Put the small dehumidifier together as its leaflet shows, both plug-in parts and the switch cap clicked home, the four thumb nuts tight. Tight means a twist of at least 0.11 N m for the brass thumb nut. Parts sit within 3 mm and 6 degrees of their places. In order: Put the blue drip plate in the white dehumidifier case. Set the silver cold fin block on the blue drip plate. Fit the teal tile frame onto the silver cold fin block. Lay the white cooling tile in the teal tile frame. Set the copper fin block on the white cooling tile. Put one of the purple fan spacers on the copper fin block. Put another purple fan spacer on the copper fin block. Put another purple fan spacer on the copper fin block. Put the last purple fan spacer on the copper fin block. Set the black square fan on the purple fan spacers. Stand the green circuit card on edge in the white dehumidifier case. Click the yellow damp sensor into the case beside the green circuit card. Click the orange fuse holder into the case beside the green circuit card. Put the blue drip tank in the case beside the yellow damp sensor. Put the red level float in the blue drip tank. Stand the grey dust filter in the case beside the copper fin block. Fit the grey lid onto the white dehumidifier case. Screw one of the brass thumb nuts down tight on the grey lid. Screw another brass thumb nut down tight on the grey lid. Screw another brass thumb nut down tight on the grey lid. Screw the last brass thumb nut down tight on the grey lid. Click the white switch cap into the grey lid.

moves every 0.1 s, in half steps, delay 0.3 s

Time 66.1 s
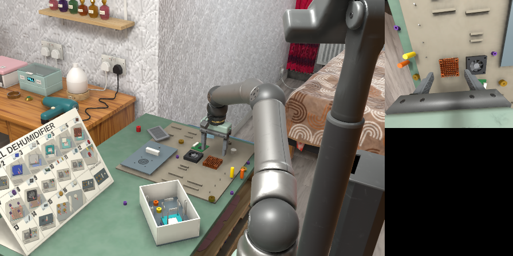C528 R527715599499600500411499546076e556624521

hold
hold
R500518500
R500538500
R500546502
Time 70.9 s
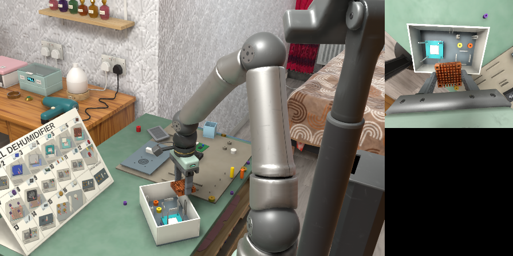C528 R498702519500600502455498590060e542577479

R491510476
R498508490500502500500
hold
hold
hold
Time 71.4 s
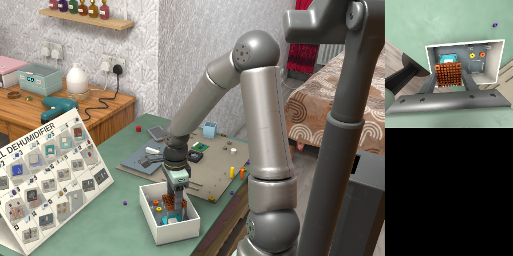C528 R493704505500600501464499593060e537574472

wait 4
R496502499
R494506499
R496510501
R498512502
R500522500
R500534500
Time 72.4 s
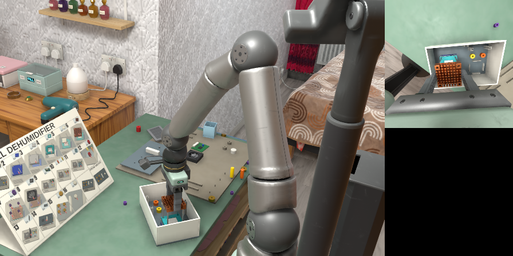C528 R492705505500600502465499594060e536574473

R498542498
R498542498
R498536498
R498530498
R498520498
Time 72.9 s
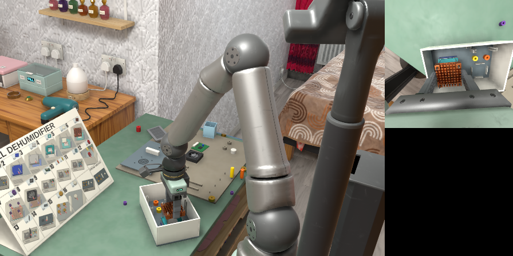C528 R492713505500600502465498594060e532578478

R498510500
R498504500
hold
hold
hold
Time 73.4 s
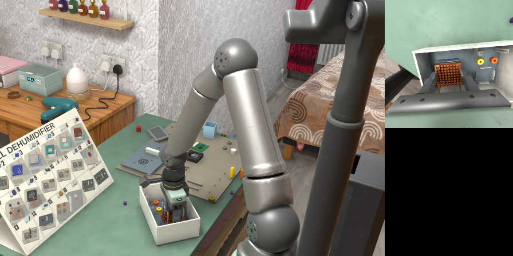C528 R492720505500600502465498594060e527582482

hold
R498500500500500500515
R498500500500500500506
hold
hold
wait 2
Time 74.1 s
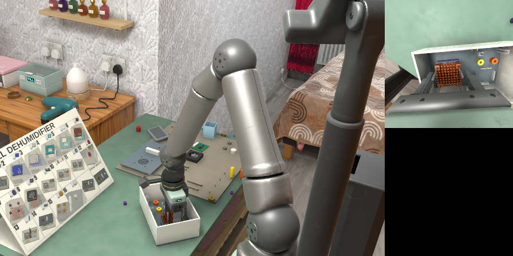C528 R492721505501600502465498594065e526582483

R502478500e521488493
R502452500
R509432509500504500500
R517424523500510500500
R533440549500516502500
R547468576500518502462
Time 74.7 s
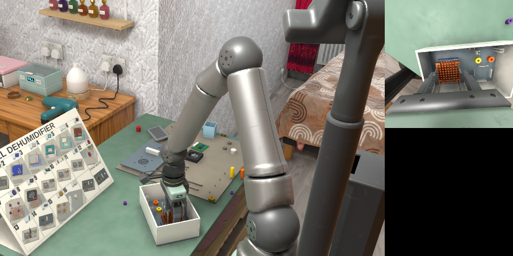C528 R492715505500600502465498594066e531579480

R556492585498518500500
R560502586498520500500
R562508588500520500500
R563510590502520500500
R564510588500520498500
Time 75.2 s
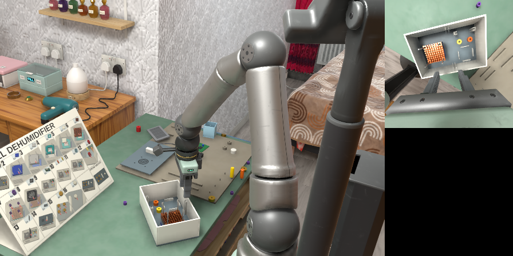C528 R502703520500600502478498598031e542576477

R564510588500520500500
R560510586502520500500
R560508586502520500500
R558510584500518500500
R562512584500518500500
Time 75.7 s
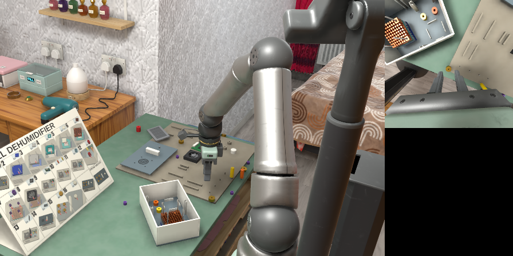C528 R520705545500600501498499600028e549582489

R562510586502520500500e530544545
R562508588502520500500
R562508588500520500500
R560510588500520498500
R559510590502520498500
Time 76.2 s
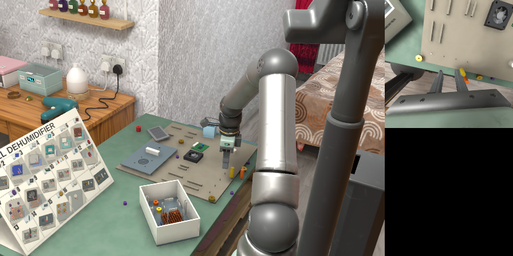C528 R537708569500600501517499599028e556593501

R559512590502518500500
R560520584500518500500
R553528575500518500500
R536530554502514500500
R522528532502508500500
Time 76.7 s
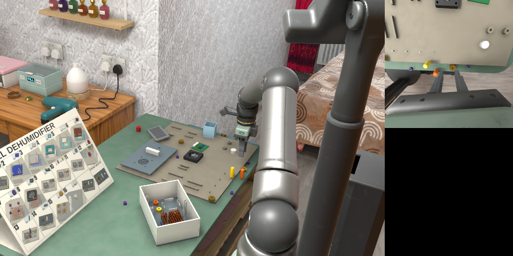C528 R555710594501600501535499594028e562610514

R510520514502504500500
R503512507
R500504502500502498500
hold
hold
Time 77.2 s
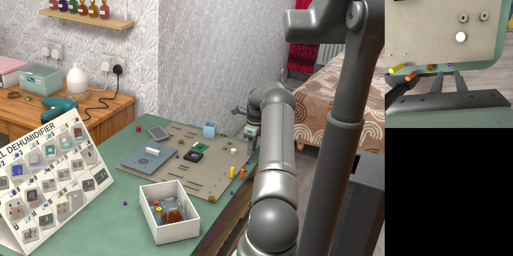C528 R564718606500600501545499589028e564627522

R500500500
hold
hold
R500518500
R500536500
R500544500
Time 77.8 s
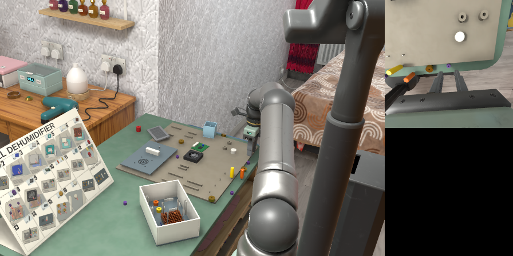C528 R564718606501600501546499589028e564628522

R500540500
R500530500
R500522500
R500514500
R500510500
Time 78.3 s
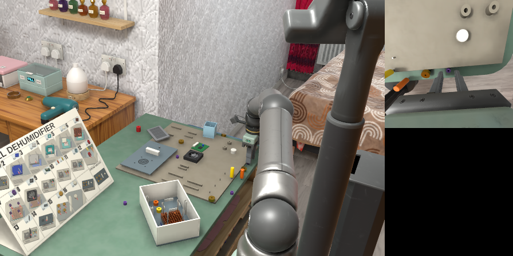C528 R564728606501600501546499589028e564633523

hold
hold
R500500498500500500472
hold
hold
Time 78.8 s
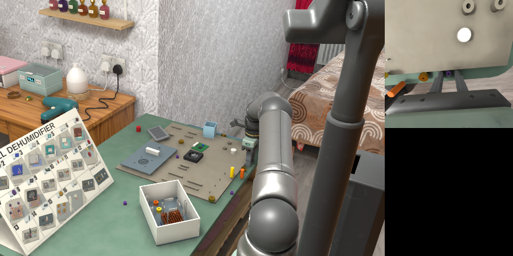C528 R564731606501600501546499589028e564635524

hold
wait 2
R500484500
R500466500
R500450500
R498442498
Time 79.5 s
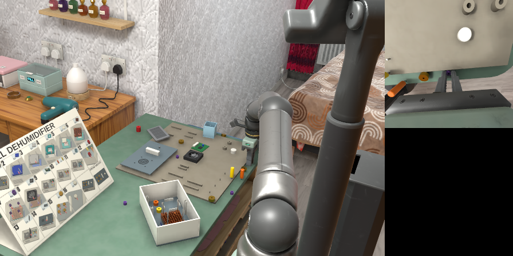C528 R564730606501600501546499589011e564635524

R494444489500498500500
R487452480500496500500
R487468478
R489482482500498502500
R493494491
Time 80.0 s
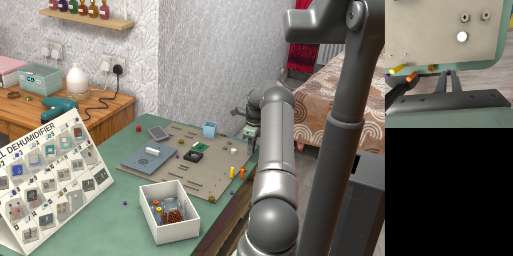C528 R563716604501600501545498589011e564625521

R498498498
hold
hold
R487492480500498500500
R474482456500496500500
R460478433500494500500
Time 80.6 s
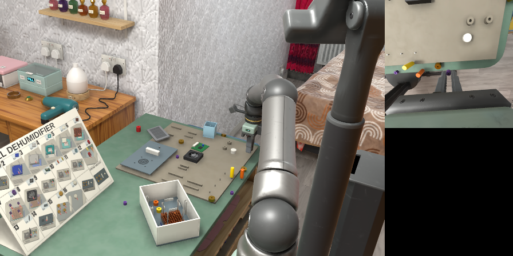C528 R561713601500600501544499590011e563619518

R449484420500494500500e489426454
R445486409498494500500e487430452
R449486407498492500500
R447488407498492500500
R447490409500492500500
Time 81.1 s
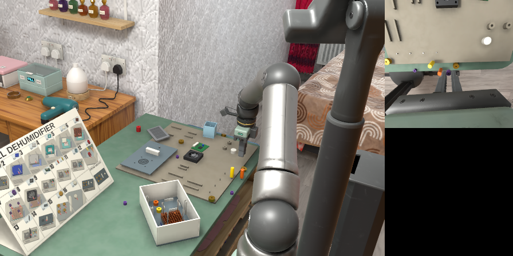C528 R551709585500600502539498592011e561605510

R449492409500492500500
R451494410498494500500
R449494409498494500500
R449492407498492500500
R449492407498492500500
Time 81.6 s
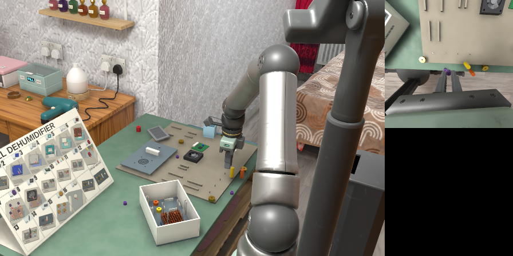C528 R536706560501600502532498595011e555588496

R447492409500492502500
R445492409500492502500
R447492409498494500500
R447494407498494500500
R449494409500492500500
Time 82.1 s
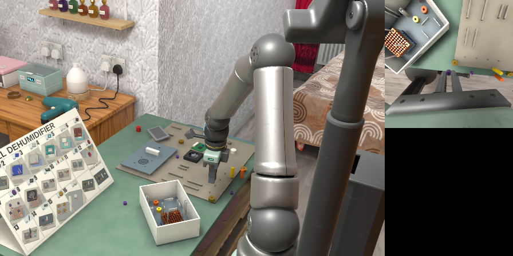C528 R521704534500600502526498597011e548578482

R451496412500492500500
R451500420498494500500
R462504442498496500500
R475510464500496500500
R487510482
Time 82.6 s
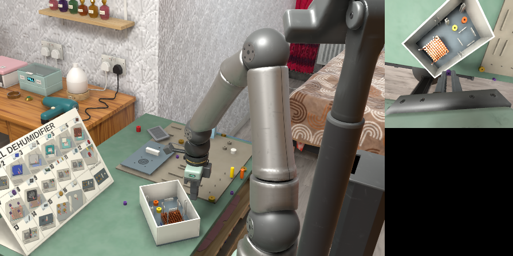C528 R507703509500600502519498598011e541572469

R493508491
hold
hold
hold
hold
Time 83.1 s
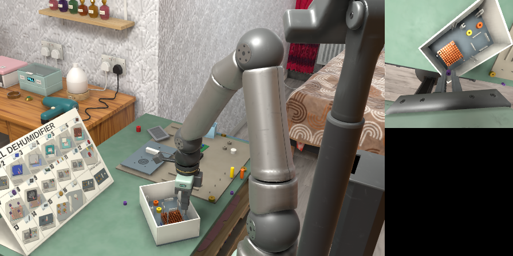C528 R501705502501600502517498599011e537571466

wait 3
R502506500
R502512498
R500514498
R500516500
R500528500
R500540500
R500538500
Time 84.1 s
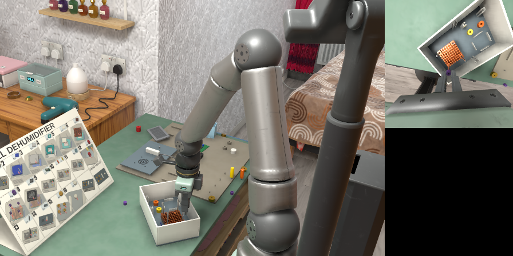C528 R502707502500600502517498599011e537572468

R500530500
R502520500
R500512500
hold
hold
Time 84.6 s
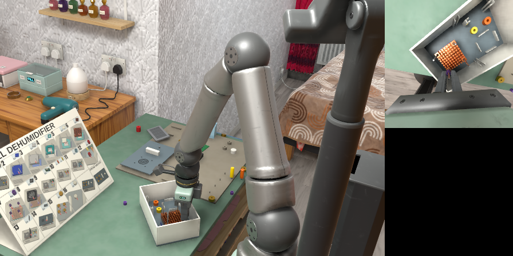C528 R502716502500600502517498599011e532576475

hold
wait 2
R500500502500500500515
R500500502500500500507
hold
hold
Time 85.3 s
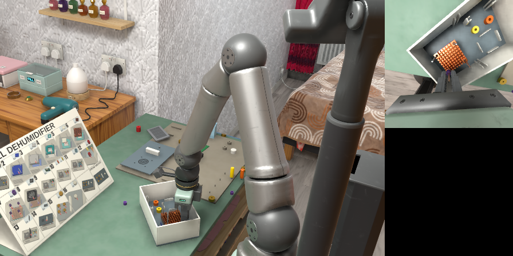C528 R502717502500600502517498599011e531577476

hold
hold
R500482500
R500460500
R499438508500502502500
R497428522500506502510
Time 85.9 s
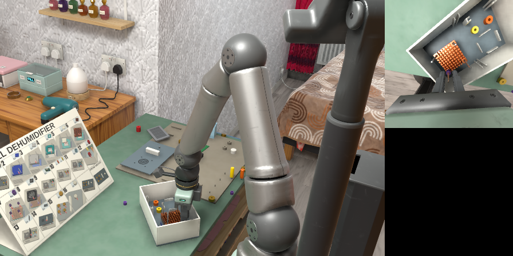C528 R502717502501600502517498599018e531577476

R496442552502510502500
R493468584502514502500e517506521
R493492600501516504500
R493502602503514505500
R489508599503514505500
